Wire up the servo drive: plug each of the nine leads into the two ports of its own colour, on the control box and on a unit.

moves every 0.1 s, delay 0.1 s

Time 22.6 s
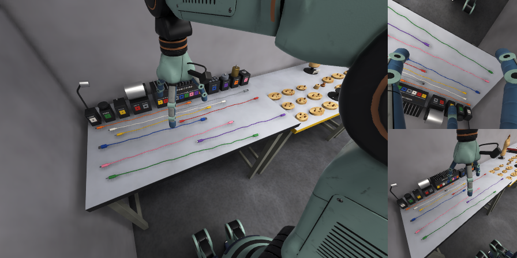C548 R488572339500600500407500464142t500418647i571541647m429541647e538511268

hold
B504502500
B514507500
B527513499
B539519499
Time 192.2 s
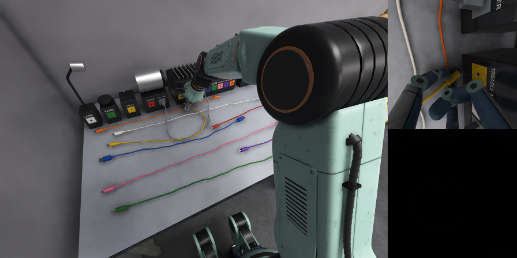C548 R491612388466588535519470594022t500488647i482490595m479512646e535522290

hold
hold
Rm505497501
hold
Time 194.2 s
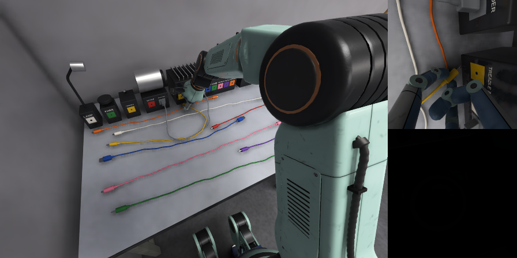C548 R491610387467587536522470593017t500486648i482490595m487507649e535521288

R499495495501514500500
R498495495502515500500
R497496495502515501500
R497495496501515501500
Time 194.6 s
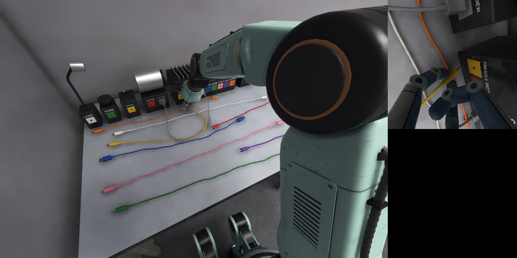C548 R491607385474586544541468586017t500486648i482490595m487507649e535518283

R497494498501514501500
R496494500501514501500
R497494500501512501500
R497495501501509500500
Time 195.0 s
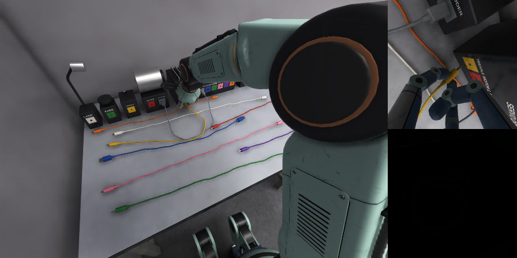C548 R490605384483585550559468574017t500486648i482490595m487507649e534517280

R498496501501506500500
R499498501500504500500
R500499501500502500500
hold
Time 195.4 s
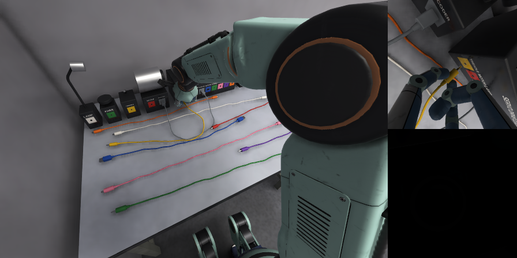C548 R489603384488584553566467567017t500486648i482490595m487507649e534517280

R500500500
hold
hold
R501498501502496501500
R501497502503493501500
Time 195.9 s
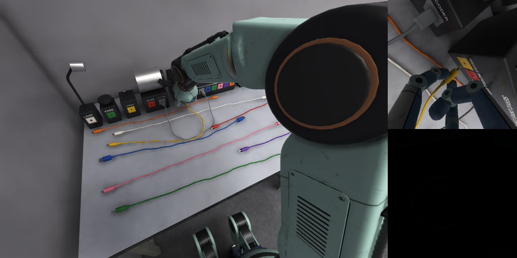C548 R489603385488584553566467567017t500486648i482490595m487507649e534517280

R500497502
R499499502
R499500501500499500500
hold
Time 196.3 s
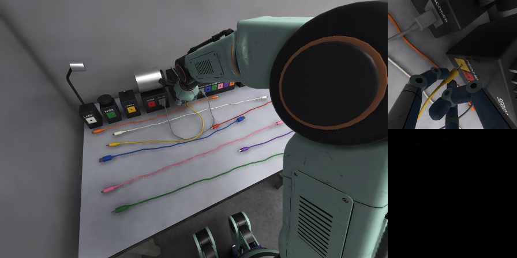C548 R489602386484583554562466570017t500486648i482490595m487507649e534517280

hold
R500500501
R499500502
R499500502
R499500502
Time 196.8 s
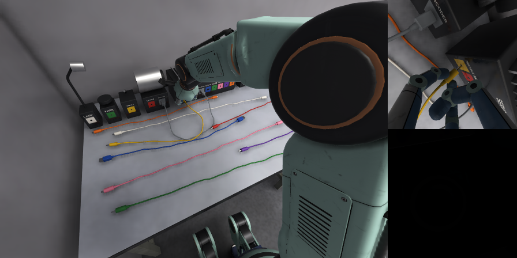C548 R489602386484583554562466571017t500486648i482490595m487507649e534517280

R498500502
R498500503
R499500503
R499499504
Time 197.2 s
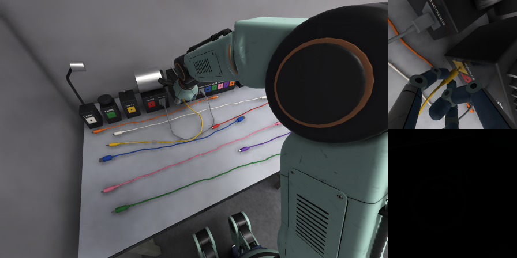C548 R488602387484583554562466571018t500486648i482490595m486506649e534518281

R499499504
R498499504
hold
hold
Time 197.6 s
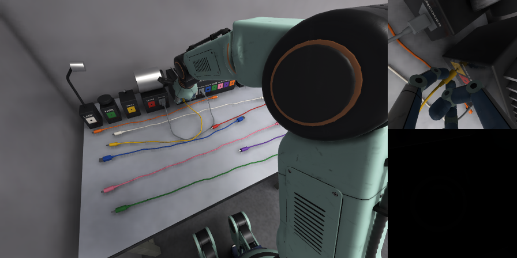C548 R487602388484583554562466571018t500485648i482490595m485505649e533518282

hold
Rt500499500m494503500
Rt500499500m491505500
Rt500501500m490506500
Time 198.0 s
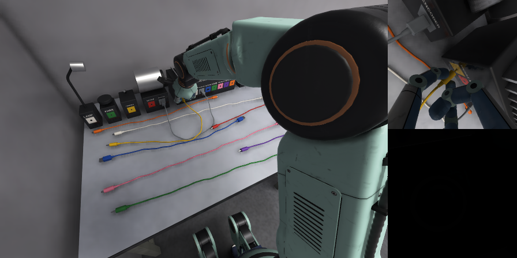C548 R487602388484583554562466571020t500485648i482490595m483506649e533518282

Rt500501500m496503500
Rm502501499
Rm504500498
Rm503501498
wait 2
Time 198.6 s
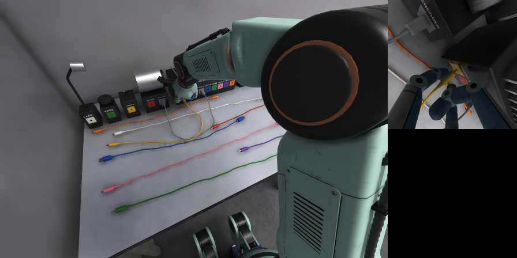C548 R487602389484583554562466571022t500486648i482490595m480511647e533518282

R501501499
R501501497500500501500
R502501495500499502500
R504502493500498502500
R505504491500497502500
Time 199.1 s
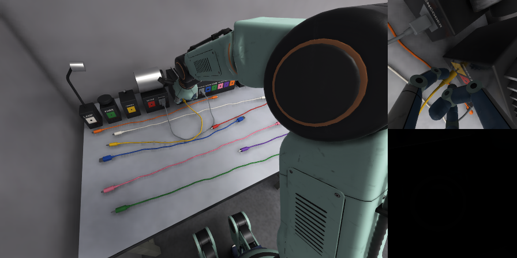C548 R488602387482582554562467571022t500486648i482490595m480511647e534518281

R506505492500496502500
R507504495500496501500
R507504498500497500500
R505503500500498500500
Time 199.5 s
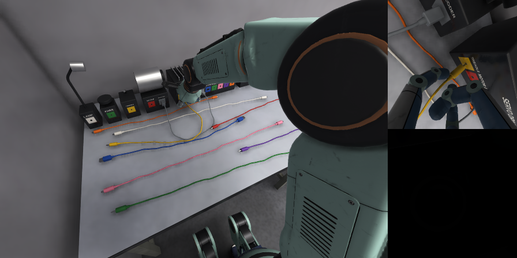C548 R490604384478582553559468574023t500486648i482490595m480511647e536516278

R503502500499498500500
hold
hold
hold
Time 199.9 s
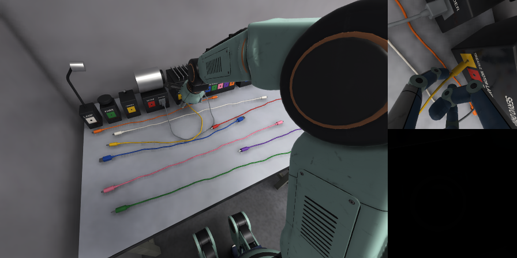C548 R492605384476582552557468576023t500486648i482490595m480511647e536516279

Rm503499501
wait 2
Rm503498500
hold
Rm503498500
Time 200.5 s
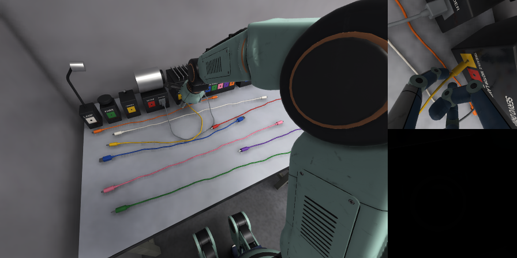C548 R492605384476582552557468576020t500486648i482490595m484510648e536516279

Rm503498500
hold
Rm503498500
Rm503498500
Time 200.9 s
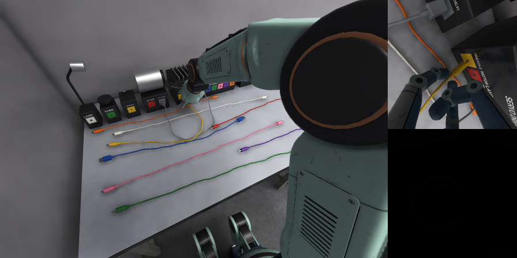C548 R492605384476582552557468576018t500486648i482490595m487508648e536516279

Rm504498499
Rm504498499
Rm504498499
Rm503498499
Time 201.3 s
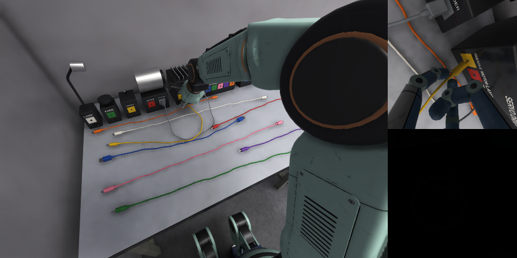C548 R492605384476582552557468576015t500486648i482490595m491506647e536516279

hold
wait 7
Rm502499499
hold
Rm503498498
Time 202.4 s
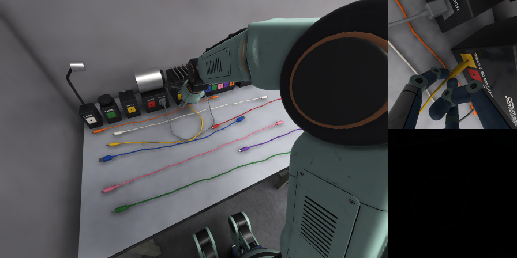C548 R492605384476582552557468576013t500486648i482490595m493504647e536516279

Rm503498498
Rm504497497
Rm504497497
Rm505496497
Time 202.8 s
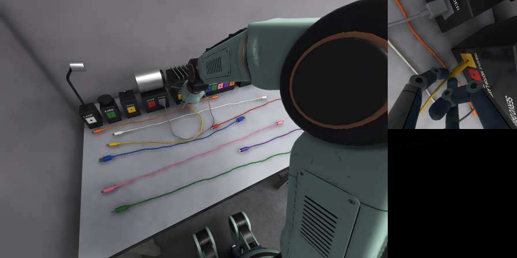C548 R492605384476582552557468576012t500486648i482490595m494504646e536516279

hold
hold
Rm502497499
hold
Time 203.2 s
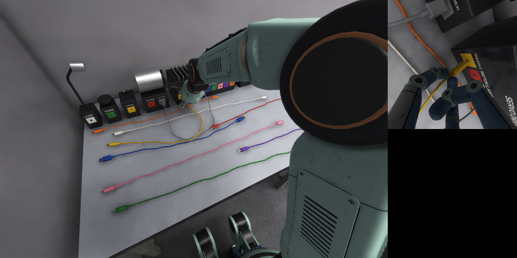C548 R492605384476582552557468576011t500485648i482490595m496502645e536516279

hold
hold
hold
hold
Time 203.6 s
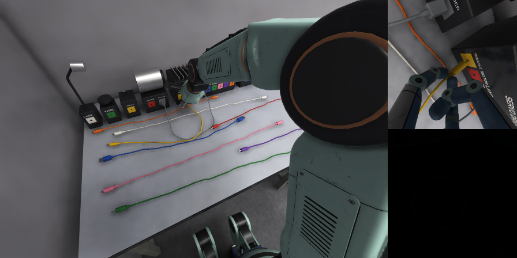C548 R492605384476582552557468576011t500484649i482490595m496502645e536516279

hold
hold
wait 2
Rt500499500m495503502
Rt500499500
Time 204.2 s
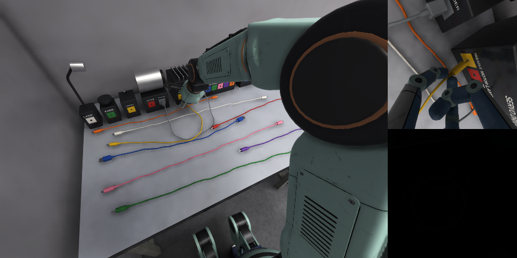C548 R492605384476582552557468576011t500484649i482490595m496502645e536516279

Rt500501500m495503502
Rt500501500
Rm501500500
hold
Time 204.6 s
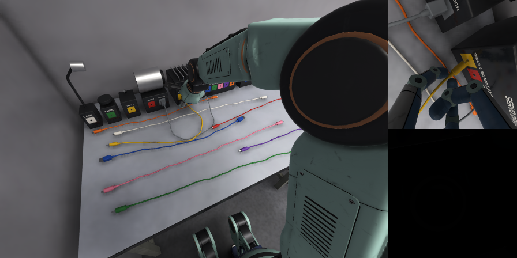C548 R492605384476582552557468576015t500484649i482490595m491505647e536516279

Rm502499499
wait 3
R499500501
R498501503
R499501504
R499500503
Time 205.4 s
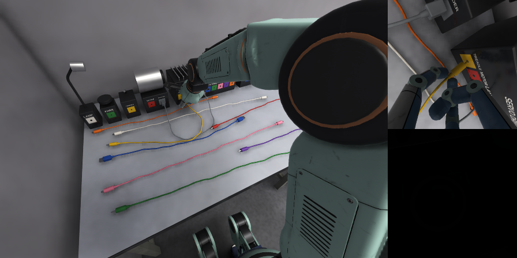C548 R491605385476582552557469576014t500484649i482490595m493504646e536516279

R500499502
hold
hold
Rm500500501
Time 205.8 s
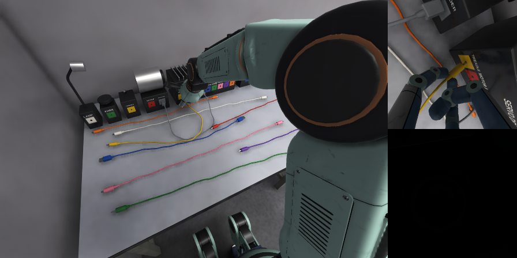C548 R491605385476582552557469576014t500484649i482490595m493504646e536517280

hold
Rm505497498
Rm505497497
Rm506497497
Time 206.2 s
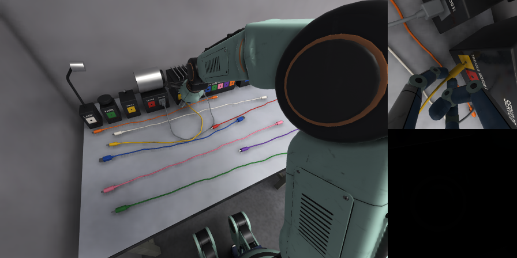C548 R491605385476582552557468576014t500484649i482490595m493504647e536517280

Rm505498497
Rm505498497
Rm505499497
hold
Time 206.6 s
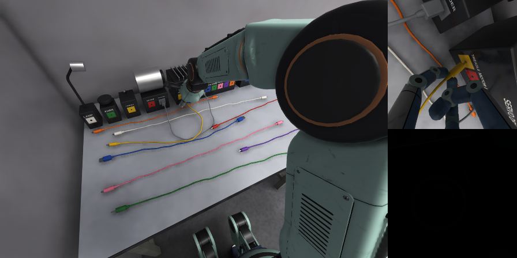C548 R491605385476582552557468576012t500484649i482490595m496502645e536517280

Rm503500498
hold
Rm498501501
Rm496502502
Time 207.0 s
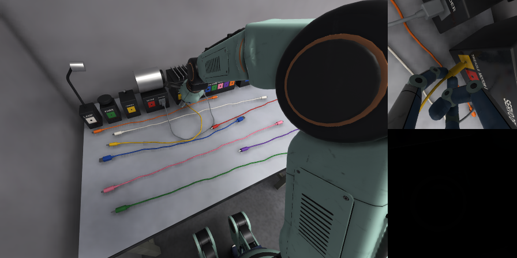C548 R491605385476582552557468576010t500484649i482490595m498501643e536517280

Rm494503503
Rm497501502
Rm500499500
Rm503499499
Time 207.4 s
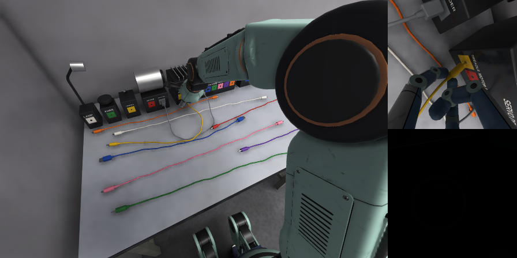C548 R491605386476582552557468576014t500484649i482490595m493504645e536517280

Rm498501501
Rm496503502
Rm494504503
Rm498502501
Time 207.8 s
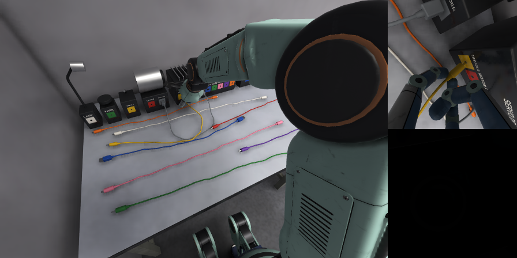C548 R491605386476582552557468576014t500484649i482490595m492504646e536517280

Rm501500500
hold
Rm501499499
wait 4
R500499500
hold
R500498500
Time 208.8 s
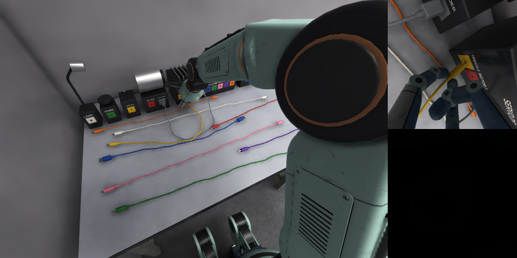C548 R491605386476582552557468576015t500484649i482490595m491505647e536517280

hold
hold
hold
Rm505497498
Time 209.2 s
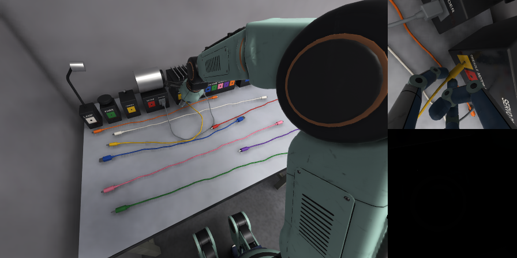C548 R491604386476582552557468576015t500484649i482490595m491505647e536517280

hold
hold
Rm506496497
Rm506496496
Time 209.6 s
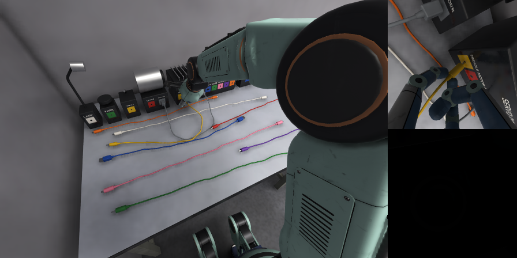C548 R491604385476582552557468576013t500484649i482490595m494503645e536517280

hold
Rm505498497
Rm502500499
Rm500502500
